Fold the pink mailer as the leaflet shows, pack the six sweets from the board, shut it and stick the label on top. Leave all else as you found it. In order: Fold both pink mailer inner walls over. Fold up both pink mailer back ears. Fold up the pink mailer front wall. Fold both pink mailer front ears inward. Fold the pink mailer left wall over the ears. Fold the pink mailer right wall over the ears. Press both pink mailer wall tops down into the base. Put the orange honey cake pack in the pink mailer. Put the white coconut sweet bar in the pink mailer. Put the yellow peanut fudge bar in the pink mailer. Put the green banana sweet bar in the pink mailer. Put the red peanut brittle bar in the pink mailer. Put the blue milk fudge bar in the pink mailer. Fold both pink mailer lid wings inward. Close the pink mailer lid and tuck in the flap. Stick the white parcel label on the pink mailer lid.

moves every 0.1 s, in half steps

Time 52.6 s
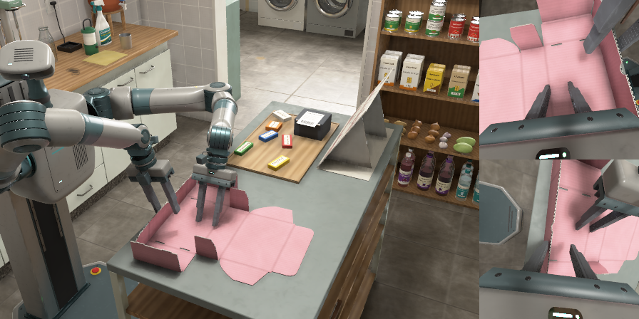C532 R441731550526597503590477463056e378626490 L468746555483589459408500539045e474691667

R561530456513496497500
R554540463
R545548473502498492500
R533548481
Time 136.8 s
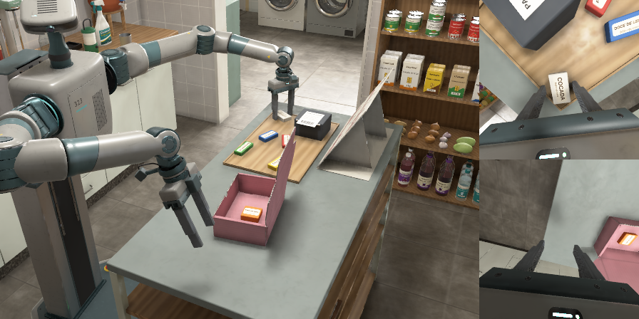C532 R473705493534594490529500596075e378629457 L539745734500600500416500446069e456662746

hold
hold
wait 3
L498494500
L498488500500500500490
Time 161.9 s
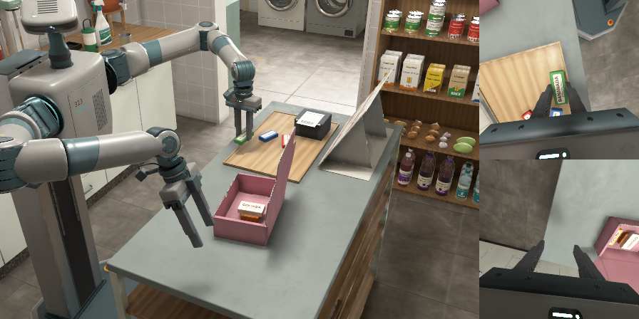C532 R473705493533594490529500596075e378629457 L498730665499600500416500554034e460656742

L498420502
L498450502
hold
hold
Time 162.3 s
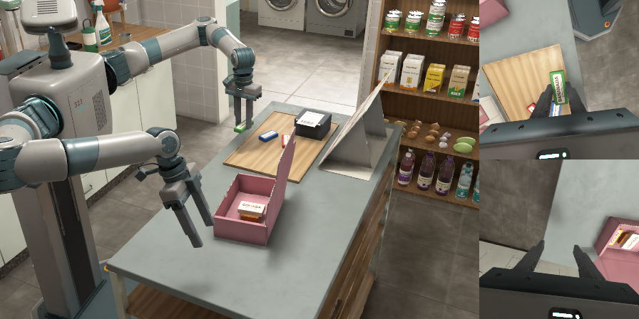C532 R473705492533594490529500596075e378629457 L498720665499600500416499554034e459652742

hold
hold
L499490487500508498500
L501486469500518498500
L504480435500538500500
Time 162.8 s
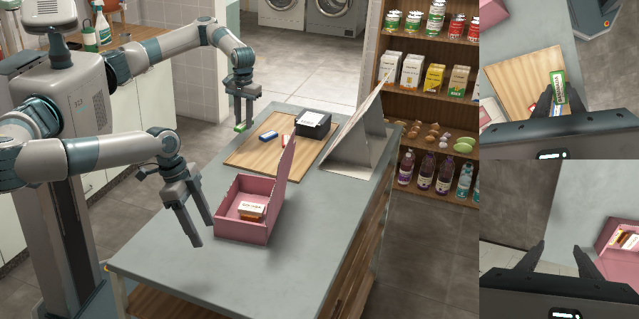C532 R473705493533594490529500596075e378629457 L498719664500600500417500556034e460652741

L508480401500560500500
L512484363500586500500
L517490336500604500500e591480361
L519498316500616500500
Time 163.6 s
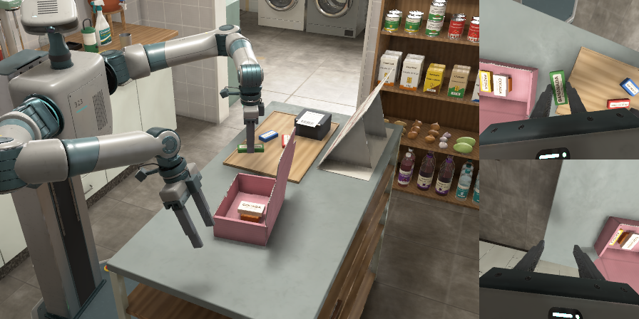C532 R473706492533594490529500596075e378629457 L504718616499600501504499600034e484649698

L520504310498552500500e533502309
L517518334497532497500
L514536364497518497500
L509564408497510497500
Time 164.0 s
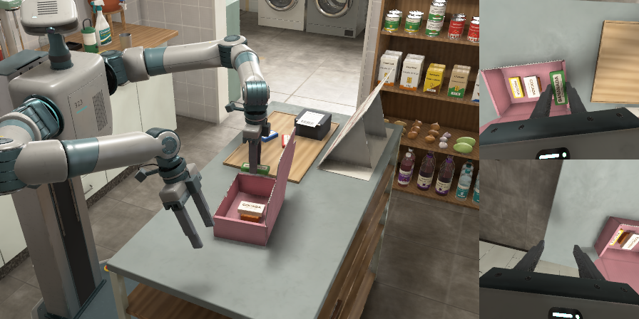C532 R473706492533594490529500596075e378629457 L507720588499600501528499596034e489650671

L507588444
L504602474
L502604492
L500590500
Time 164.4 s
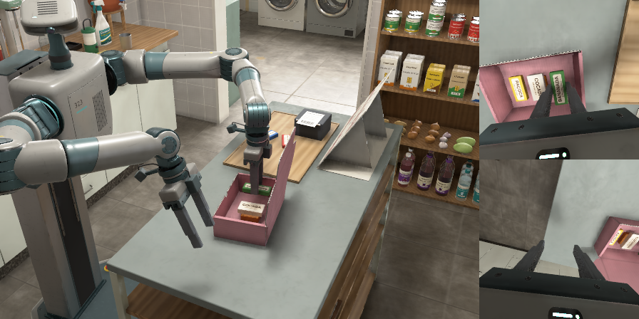C532 R473706492534594490529500596075e378629457 L508735580500600500530500595034e489659663

L499572504
L499550504
L499532504
L499516504
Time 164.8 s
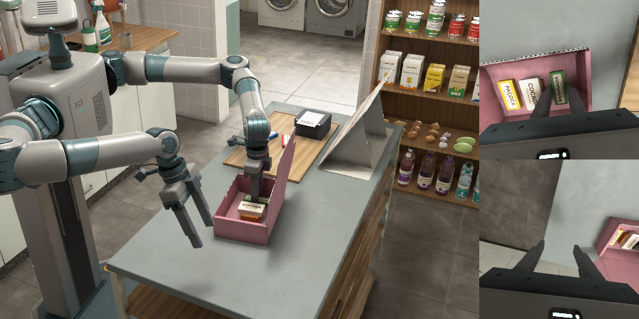C532 R473706492534594490529500596075e378629457 L508745580500600500530500595034e489664663

hold
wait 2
L498498502
hold
L498498502500500500515
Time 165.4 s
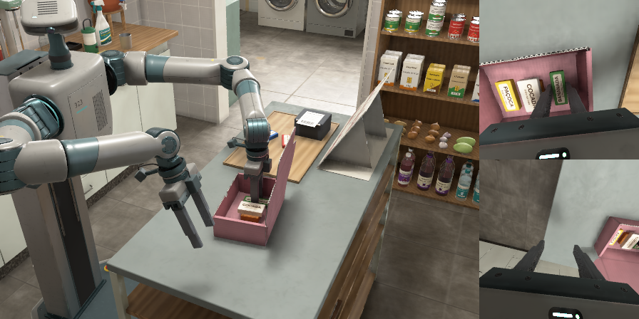C532 R473706492534594490529500596075e378629457 L508746580500600500530500596034e489665663

hold
hold
hold
L500496502
L500484502
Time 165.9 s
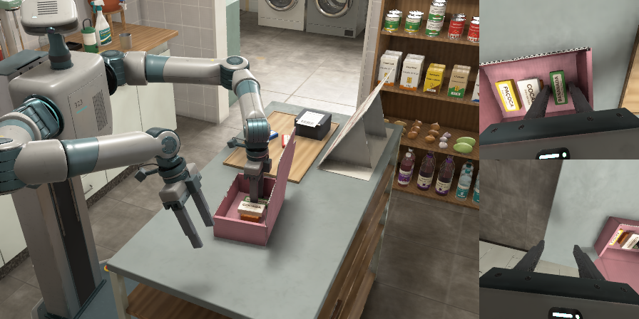C532 R473706492534594490529500596075e378629457 L508746580500600500530500596049e489665663

L499468504
L499440504
L499414506
L500390510
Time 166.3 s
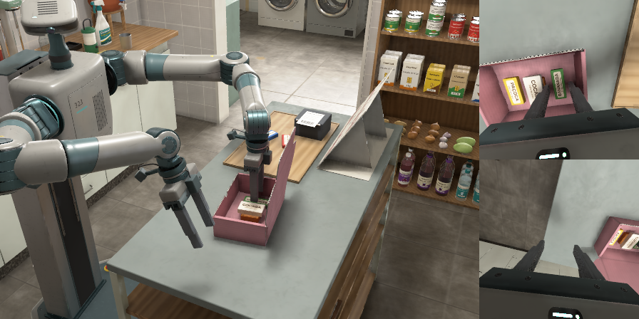C532 R473706492534594490529500596075e378629457 L508736580500600500530500596049e489661663

L501378521
L506386544
L513408577e496446565
L518440621502494500500
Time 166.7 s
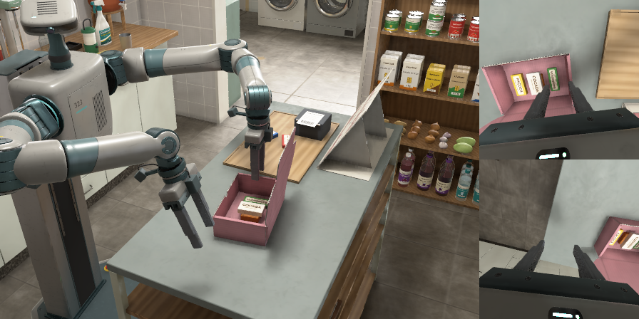C532 R473706492534594490529500596075e378629457 L509720587501600500530500596049e489652669

L524464655500484500500
L527484678500466502500
L531494688500444502500
L536496686500418502500
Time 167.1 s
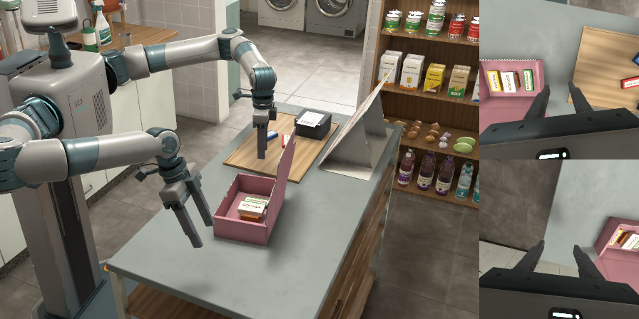C532 R473706492534594490528500596075e378629457 L514717614500600500510500599049e486649692

L539496681502396500500e458500632
L547496673502382500500e455498619
L556498669502376500500e457502601
L567498667500372500500e457502589
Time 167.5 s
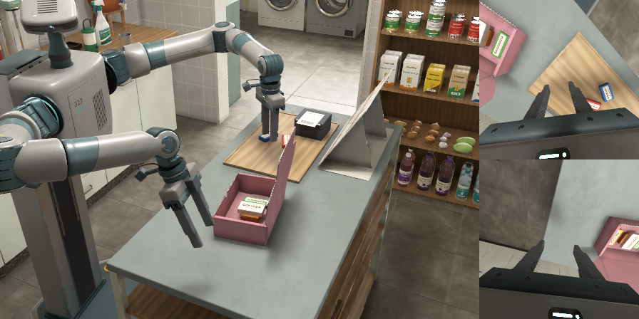C532 R473705492534594490529500596075e378629457 L522717641500600500450500587049e479649713

L571498666500372500500
L572500660500376500500
L568506651502382500500
L561516629502400500500
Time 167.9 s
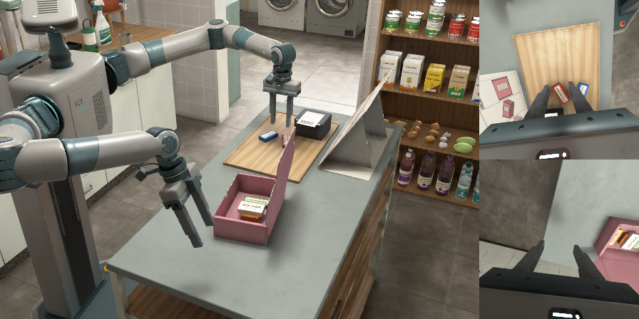C532 R473705493534594490529500596075e378629457 L533717666499600500407499536049e472650725

L551528602502420498500
L534536567502448498500
L518536539500470498500
L506524518500486498500
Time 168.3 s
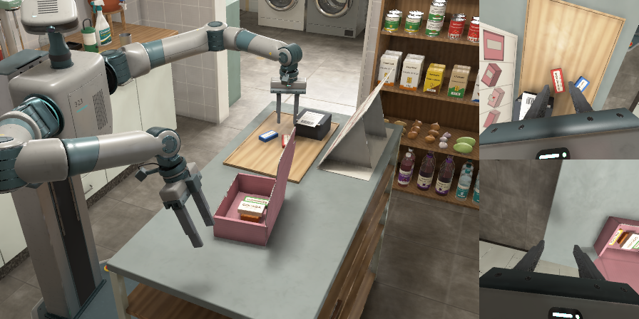C532 R473705493533594490529500596075e378629457 L539723677499600500400499508049e471653728

L501512506
hold
hold
hold
L501510494500500500515
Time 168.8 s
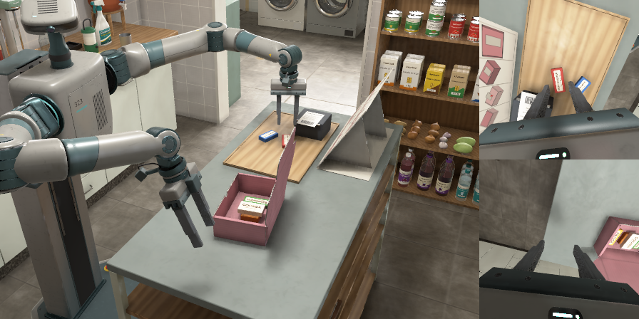C532 R473705493533594490529500596075e378629457 L539724678500600500400500506049e470654729

L505524489
L505548487
L502566490
L499578496e509526488
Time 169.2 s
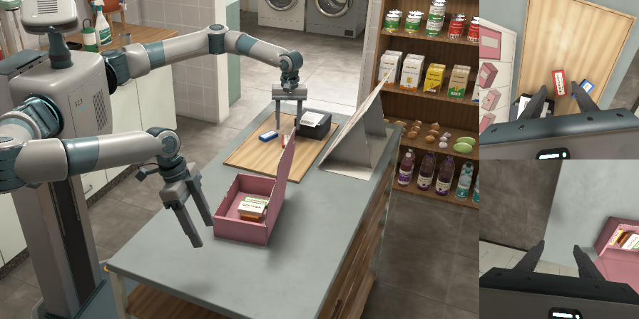C532 R473705492533594490529500596075e378629457 L540730676499600500400499506064e472657727

L496580501
L496568501
L496554499
L498536498
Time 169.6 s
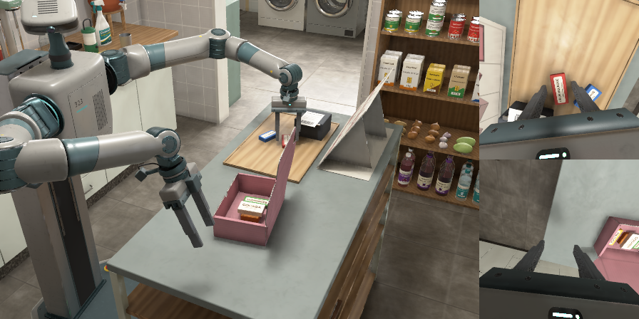C532 R473705493533594490529500596075e378629457 L540742676499600500400499506064e472660726

L498522500
L498510500
hold
hold
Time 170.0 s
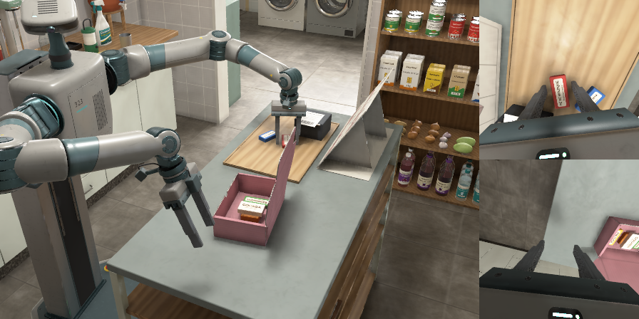C532 R473705493533594490529500596075e378629457 L540745676500600500400500506064e472662726

hold
L498498500500500500468
hold
hold
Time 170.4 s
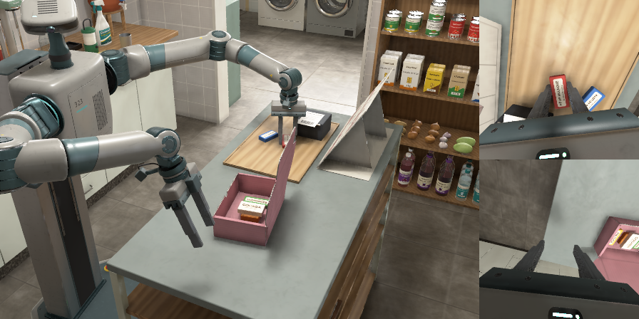C532 R473705493533594490529500596075e378629457 L540745676499600500400499506039e472662726

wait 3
L498496502500500500490
L498490502
L498478502
L498456502
L498434500
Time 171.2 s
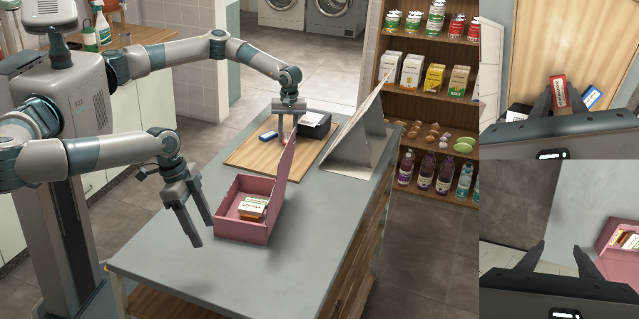C532 R473706493533594490529500596075e378629457 L540741676499600500400499506039e472661726

L500412500
L500398500
L500396500
L498406502
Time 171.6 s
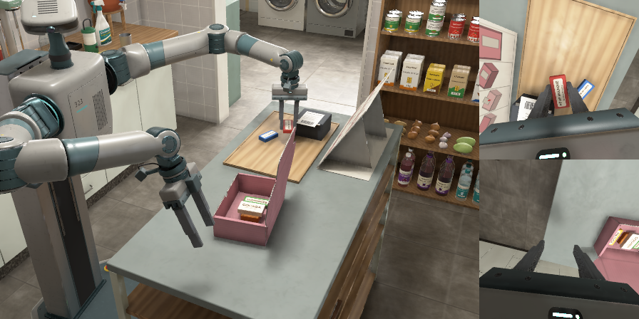C532 R473705493533594490529500596075e378629457 L540726676500600500400500506039e471655727

L498434502
L498462502
hold
hold
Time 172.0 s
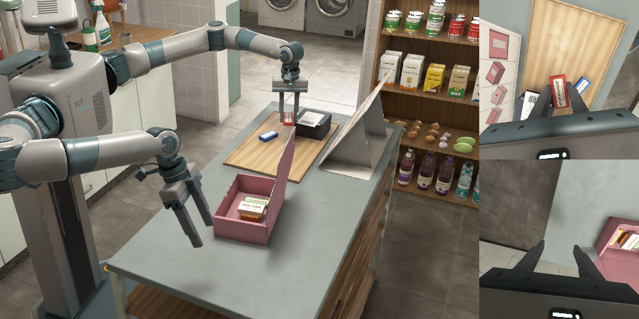C532 R473705493533594490529500596075e378629457 L540720676499600500400499506039e471652727

hold
L492492490500506500500
L483486476500516500500
L466482449500534500500
L448482421500552500500e510488482
